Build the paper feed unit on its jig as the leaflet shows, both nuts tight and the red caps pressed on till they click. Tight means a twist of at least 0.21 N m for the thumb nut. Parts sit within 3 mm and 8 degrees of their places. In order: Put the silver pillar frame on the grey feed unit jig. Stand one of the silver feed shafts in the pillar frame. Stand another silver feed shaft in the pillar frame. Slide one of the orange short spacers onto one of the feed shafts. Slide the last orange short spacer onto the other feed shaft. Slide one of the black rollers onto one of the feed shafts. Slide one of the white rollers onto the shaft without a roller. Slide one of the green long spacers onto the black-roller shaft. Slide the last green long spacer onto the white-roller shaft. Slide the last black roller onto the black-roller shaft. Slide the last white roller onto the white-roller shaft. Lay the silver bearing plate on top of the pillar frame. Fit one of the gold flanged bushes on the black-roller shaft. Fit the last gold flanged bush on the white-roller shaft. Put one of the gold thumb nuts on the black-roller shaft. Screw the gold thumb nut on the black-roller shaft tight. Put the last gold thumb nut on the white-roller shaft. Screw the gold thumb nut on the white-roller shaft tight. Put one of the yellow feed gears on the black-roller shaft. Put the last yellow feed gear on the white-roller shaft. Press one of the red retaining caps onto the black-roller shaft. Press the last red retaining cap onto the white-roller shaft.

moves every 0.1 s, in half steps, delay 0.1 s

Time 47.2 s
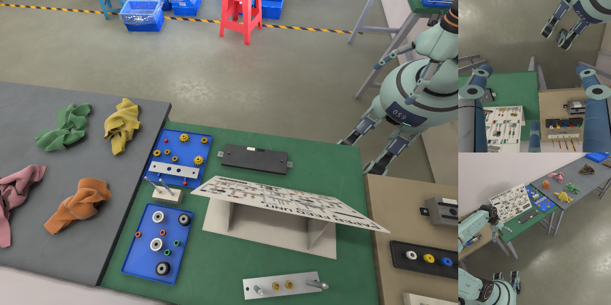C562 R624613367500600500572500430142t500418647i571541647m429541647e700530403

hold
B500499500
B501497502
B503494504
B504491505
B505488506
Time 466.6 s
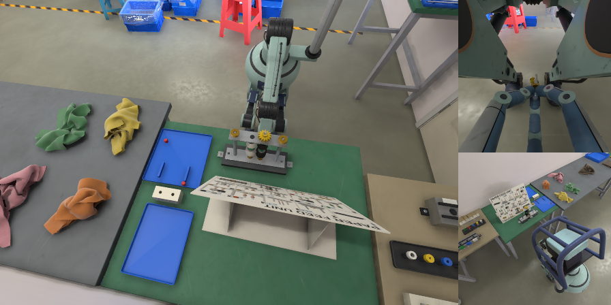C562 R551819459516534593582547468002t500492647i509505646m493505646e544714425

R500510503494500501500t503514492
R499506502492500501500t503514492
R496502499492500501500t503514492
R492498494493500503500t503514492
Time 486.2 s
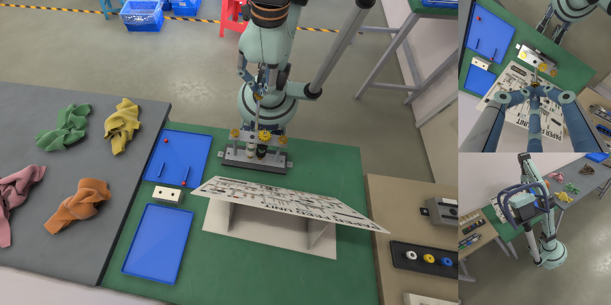C562 R516590337500600500599500483002t500492646i508505646m492505646e541569409

R500510503500500503500t503515491i478489484
R498526506t503515492
R498536506499500504500t503515492
R499540504499502504500t503515491
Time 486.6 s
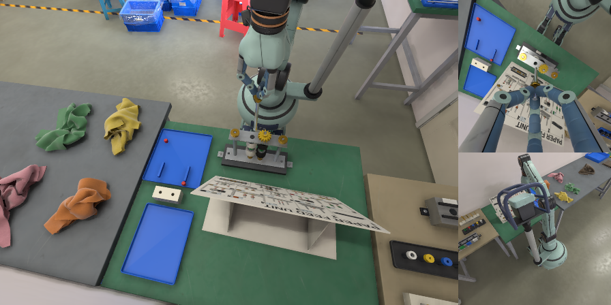C562 R515594338499600500599501483002t500492646i508505646m492505646e541569411

R500538503t503515491
R498532503500500503500t503515491
R497522500t503515492i478489485
R500512500500500500500t503514492
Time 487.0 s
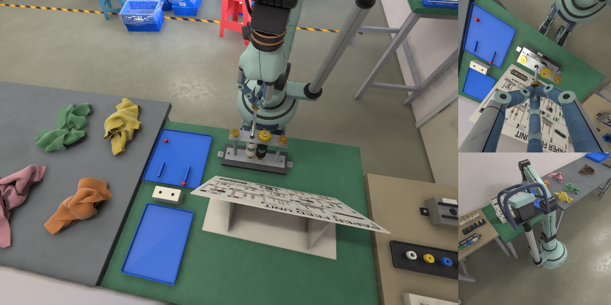C562 R515602338496600501598504483002t500492646i508505646m492505646e543568415

R501504498t503514492
Rt503515491m521489485
Rt503515491
Rt503515491
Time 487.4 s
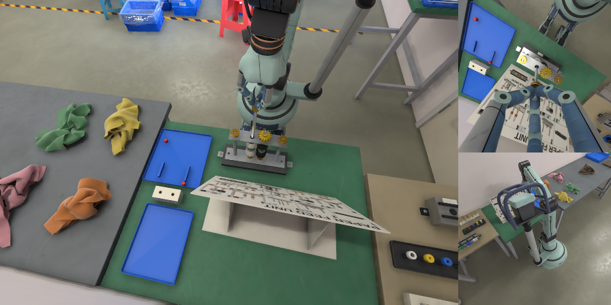C562 R515602338497600501598503483002t500492646i508505646m492505646e543568416

Rt503515492
Rt503515492
Rt503515492
Rt503515491
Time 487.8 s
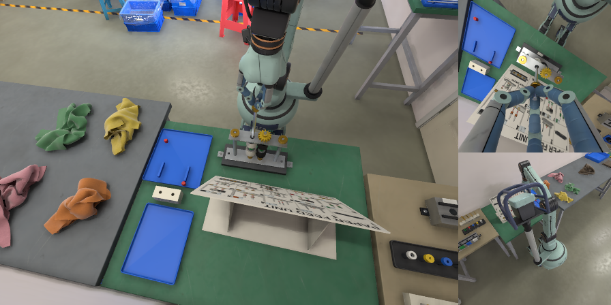C562 R515602338497600501598503483002t500492647i508505646m492505646e543568416

Rt503515491
R500502503t503515491
R500504503t503515491
R500508503t503515491
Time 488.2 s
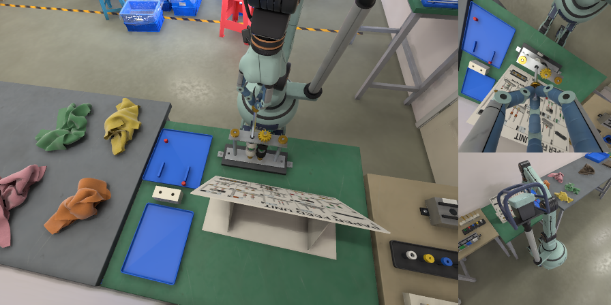C562 R515603338497600501598503483002t500492646i508505646m492505646e543568416

R500510500t503515491
R500512500t503515492
R500514500t503515491
R500512500t503515491
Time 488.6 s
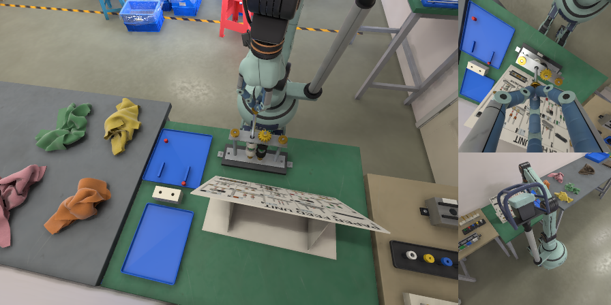C562 R515605338497600501598503483002t500492646i508505646m492505646e544568417

R500508500t503515491
R500508500t503515491
R499508502t503515491
R500506503t503515491
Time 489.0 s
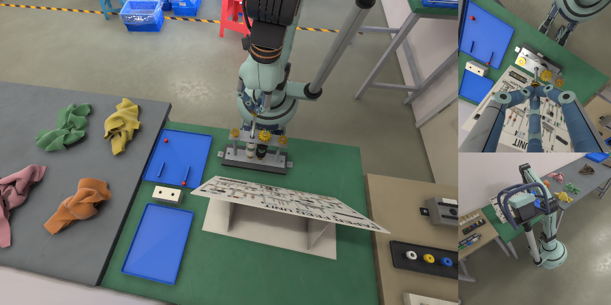C562 R515608338497600501598503483002t500492646i508505646m492505646e544568418

R502504501t503515492
R501504498t503515491
R501504498t503515491
R500502500t503515491
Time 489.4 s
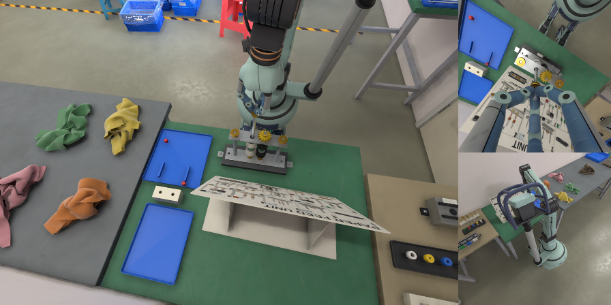C562 R515609339497600501598503483002t500492646i508505646m492505646e544568418

Rt503515491
R500500500t503515491
Rt503515491
Rt503515491i479489485
Rt503515491
Rt503515492
Rt503514492
Rt503515492
R500504500t503515492i478489485
R500512500t503515491
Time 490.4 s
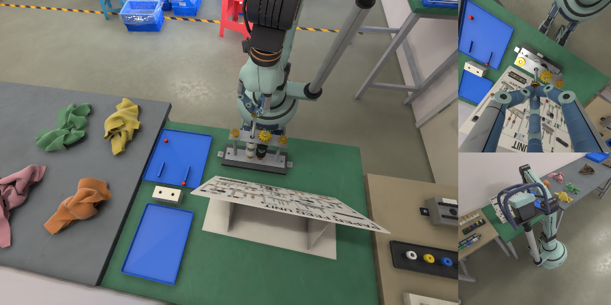C562 R515609339497600501598503483002t500492647i508505646m492505646e544567418

R500516500t503515491
R502518501t503515491
R500516500t503515491i479489485
R500514500t503515491
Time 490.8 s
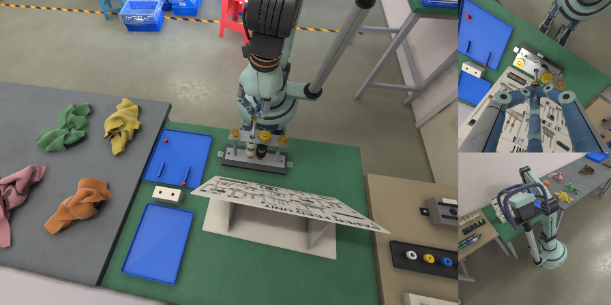C562 R515613339497600501598503483002t500492646i508505646m492505646e544567419

R500512500t503515491
R500510500t503515491
R500510500t503515491
R500512500t503515491
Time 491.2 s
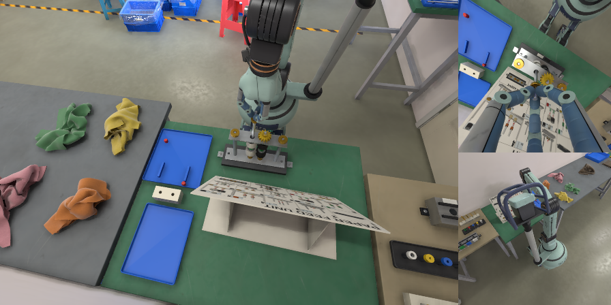C562 R515616339497600501598503483002t500492646i508505646m492505646e544567420

R500516500t503515491
R500518500t503515491
R500518500t503515491
R503516500t503515491
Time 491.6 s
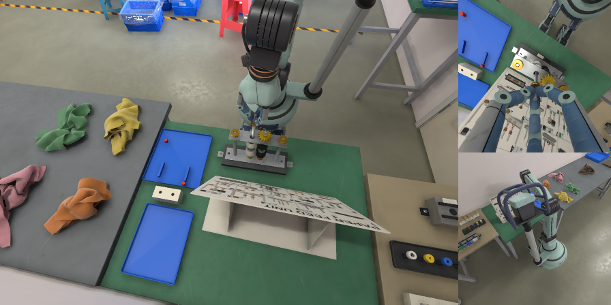C562 R515619339497600501598503483002t500492646i508505646m492505646e544567420

R503514500t503515491
R500512500t503515491
R500510500t503514491
R500508500t503514491
